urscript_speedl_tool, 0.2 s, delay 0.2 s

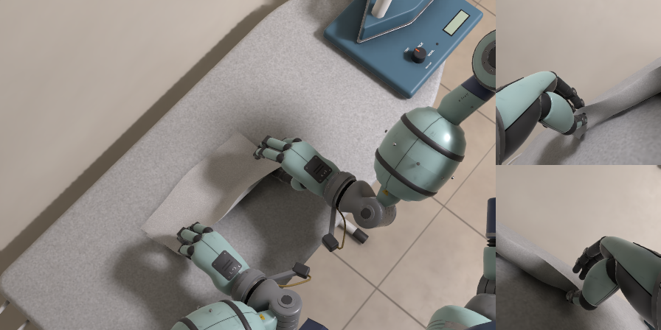R 97 1350 578, -48 78 40, -58 -62 52, 30, tips 16 25 124, 24 73 125, 7 69 125, -10 42 63. L -39 1351 432, -50 76 41, 59 65 -49, 0, tips 19 -44 122, 25 -57 126, 5 -51 123, -10 -43 56. Camera 2266, 4 92 39, 100 -4 0

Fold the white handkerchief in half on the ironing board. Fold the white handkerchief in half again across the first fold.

speedl(in_tool([-0.018, 0.050, -0.097, 0.28, 0.24, -0.41]), a=5) # right
rq_move(132) # right
set_thumb([0.002, 0.005, 0.000]) # right
set_index([0.000, 0.000, 0.000]) # right
set_middle([0.000, 0.000, 0.000]) # right
set_ring([0.000, 0.000, 0.000]) # right
speedl(in_tool([0.000, 0.000, 0.000, 0.00, 0.00, 0.00]), a=5) # left
rq_move(255) # left
set_thumb([0.000, 0.000, 0.000]) # left
set_index([0.000, 0.000, 0.000]) # left
set_middle([0.000, 0.000, 0.000]) # left
set_ring([0.000, 0.000, 0.000]) # left
